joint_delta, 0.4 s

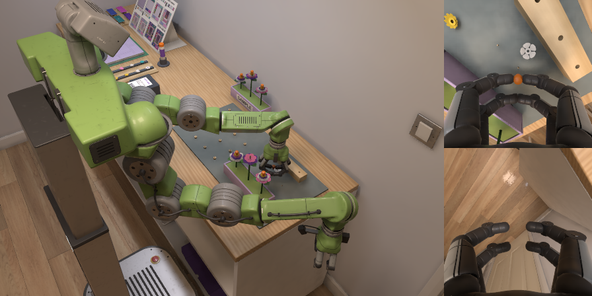R joints 44 11 68 28 128 137 40, 444 -554 104, 0 0 -100, 72 69 0, 24, tips 19 -20 130, 18 20 131, -18 20 130, -18 -20 130. L joints -35 59 10 21 145 109 -44, 586 -162 53, 0 0 -100, 72 -70 0, 10, tips 19 13 130, 18 -13 130, -18 -6 130, -18 6 130. Torso joints 696. Base. Camera -178 -898 1180, 42 59 -69, 82 -57 0

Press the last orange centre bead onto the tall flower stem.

R499502505494498502499501t500500500i500499500m500500500r500500500 L499498510495497505498490t500496498i500506497m500505497r500495497 T548 B500500500
